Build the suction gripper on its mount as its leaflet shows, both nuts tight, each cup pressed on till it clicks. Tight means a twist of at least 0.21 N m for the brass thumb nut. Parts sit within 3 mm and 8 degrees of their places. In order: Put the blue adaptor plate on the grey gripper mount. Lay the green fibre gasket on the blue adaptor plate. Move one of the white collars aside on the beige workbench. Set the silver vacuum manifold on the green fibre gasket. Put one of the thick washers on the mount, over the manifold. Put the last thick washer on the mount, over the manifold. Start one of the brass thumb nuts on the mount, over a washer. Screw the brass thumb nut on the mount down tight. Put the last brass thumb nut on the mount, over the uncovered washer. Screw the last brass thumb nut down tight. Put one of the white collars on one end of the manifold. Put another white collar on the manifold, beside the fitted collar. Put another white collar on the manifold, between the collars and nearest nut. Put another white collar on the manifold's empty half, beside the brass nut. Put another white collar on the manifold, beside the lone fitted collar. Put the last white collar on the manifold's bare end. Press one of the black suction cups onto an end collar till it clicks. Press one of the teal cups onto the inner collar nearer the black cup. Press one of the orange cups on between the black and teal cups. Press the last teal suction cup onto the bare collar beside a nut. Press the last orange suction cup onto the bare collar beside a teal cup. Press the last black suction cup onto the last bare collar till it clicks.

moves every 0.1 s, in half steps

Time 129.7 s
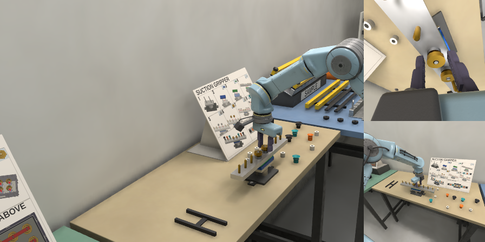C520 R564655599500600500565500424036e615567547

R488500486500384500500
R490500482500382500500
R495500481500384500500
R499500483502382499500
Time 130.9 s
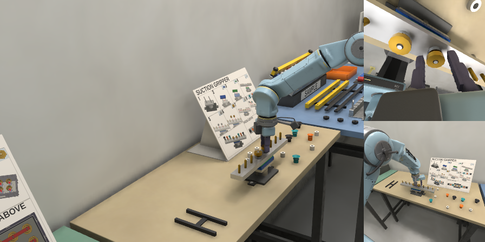C520 R568655592500600500479500598036e631564561

R515502506500392500500
R512500508500394500500
R512500511500396500500
R510500512500398500500
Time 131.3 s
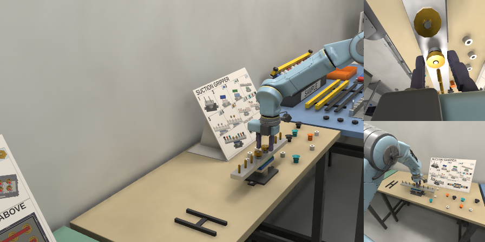C520 R571655594500600500415500553036e637565566

R507500515500398500500
R503500516500398500500
R500502516499396498500e519526539
R499500514499402498464e527536551
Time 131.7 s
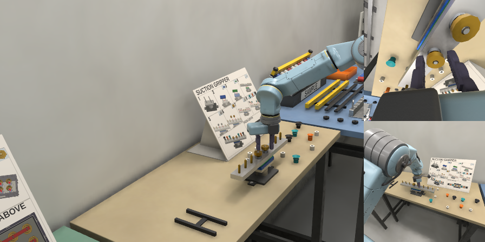C520 R571655597501600500402501478036e641569573

R495500509498436501500e521530540
R491500502498482501500e504514515
R496498495500536500500e495496494
R499498490500580500500
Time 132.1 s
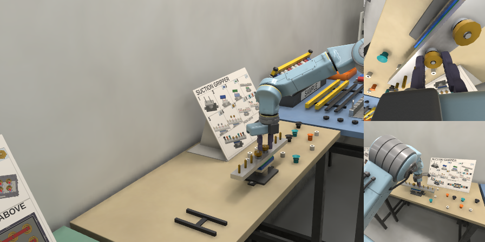C520 R570655597500600500402500480027e643572577

R500498487500598500500
R498498488502600499500
R495498488502602499500
R494498490500602500500
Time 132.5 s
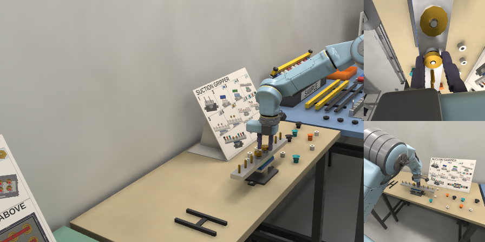C520 R570655594500600500411500545027e640568572

R492498491500604500500e482490479
R491498492500606500500
R489498496500604500500
R489498499500608500500
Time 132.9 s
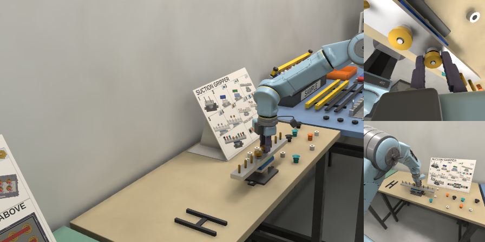C520 R568655593500600500469500595027e636566566

R488498502500610500500
R488500505500612500500
R490500506500612500500
R492500509500610500500
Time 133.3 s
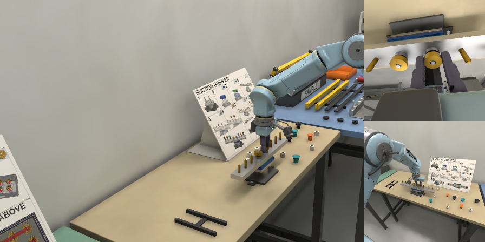C520 R565655593499600500560500580027e630565560

R493500511500610500500e480504485
R495498512500610500500
R497498513500610500500
R500500513500612500500
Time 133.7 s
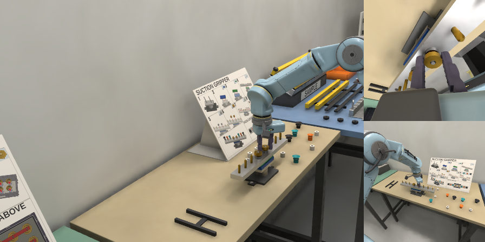C520 R564655595500600501598500520027e625565556

R503500513500610500500
R506500513500610500500
R507500512500610500500
R511500509500608500500
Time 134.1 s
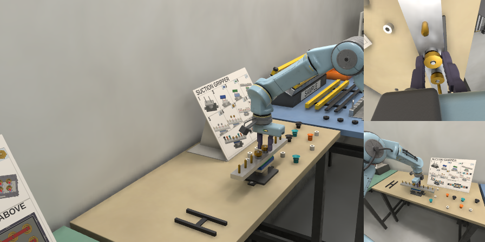C520 R565655598500600500573500432027e620566552

R512498508500610500500
R512498505500610500500e487498482
R514498501500610500500
R513498500500612500500
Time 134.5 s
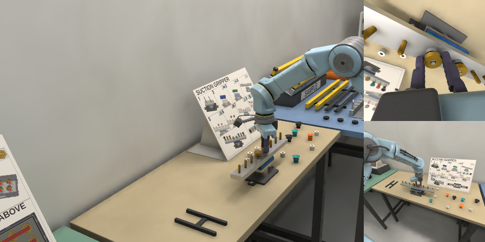C520 R567655599500600500498500400027e616566547

R512498498500592500500
R507498499500552500500
hold
hold
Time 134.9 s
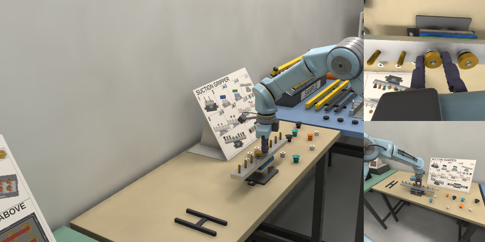C520 R568655599500600500465500406027e614566544

hold
hold
R502498499500514500500
R503498497500530500500
R505498496500538500500
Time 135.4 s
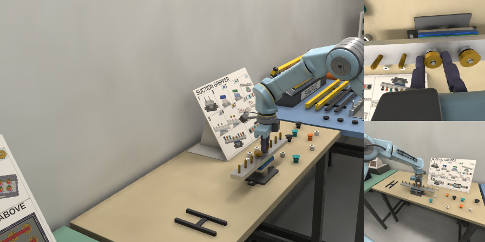C520 R569655599500600500452500412027e614566543

R505498496500538500500
R505498496500538500500
R503498497500538500500
R503498497500538500500
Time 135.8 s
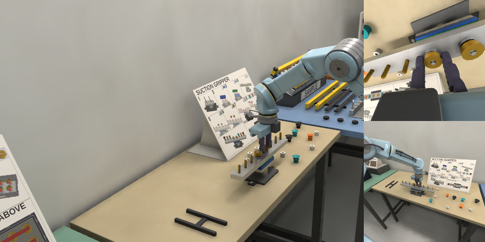C520 R569655598500600500432500427027e612566540

R505498496500538500500
R503498497500530500500
R498500501500488500500
hold
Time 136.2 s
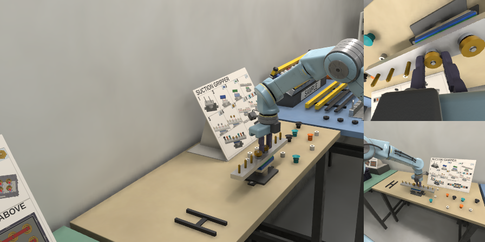C520 R570655598500600500425500433027e611566539

hold
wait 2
R499500498500504500500
R500498497500510500500
R500498497500510500500
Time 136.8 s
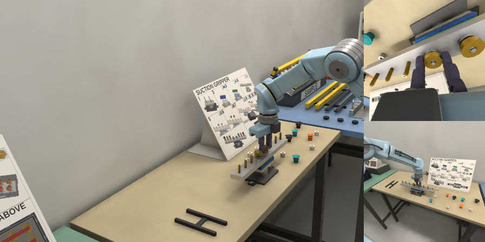C520 R570655598500600500425500434027e611566539

hold
hold
R499498498500504500514
R499498498500502500507
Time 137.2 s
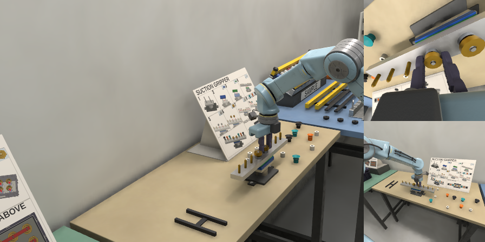C520 R570655598500600500423500436027e611566539

hold
hold
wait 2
R500498500
R503498500
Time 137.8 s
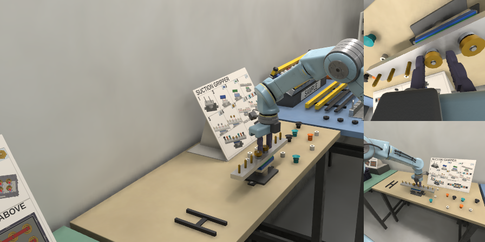C520 R570655598500600500422500437034e611566539

R504488502
R503474503
R503454503
R506436508500496500500
